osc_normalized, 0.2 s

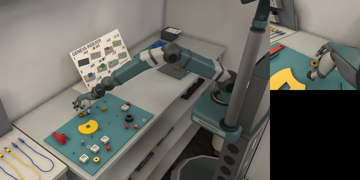R 594 556 33, -9 49 -87, 98 18 0, 25, tips 16 19 106, 17 75 108, 6 44 74. Base. Camera -336 1094 960, 55 -58 -60, -72 -69 -1

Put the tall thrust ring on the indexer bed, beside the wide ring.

[0.000, -0.003, -0.006, 0.000, 0.000, 0.000, 0.48, 0.000, 0.000, 0.000, 0.000, 0.000, 0.000, 0.000, 0.000, 0.000, 0.000, 0.000, 0.000]
